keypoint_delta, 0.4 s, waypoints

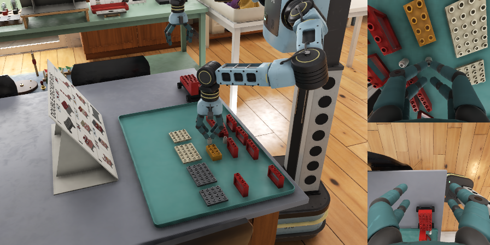R -39 589 1702, 0 100 0, 95 0 30, 80, tips 19 -48 131, 19 48 131, -19 48 131, -19 -48 131. L 68 711 1091, 0 100 -1, -100 0 5, 4, tips 19 10 131, 19 -10 131, -19 -10 131, -19 10 131. Base. Camera 1510, -2 52 85, 100 3 0

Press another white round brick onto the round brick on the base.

R500500500496500498504500501i500501500m500500500r500499500 L500509501496500499505500499t500499499i500500500m500500500r500500500 B500500500
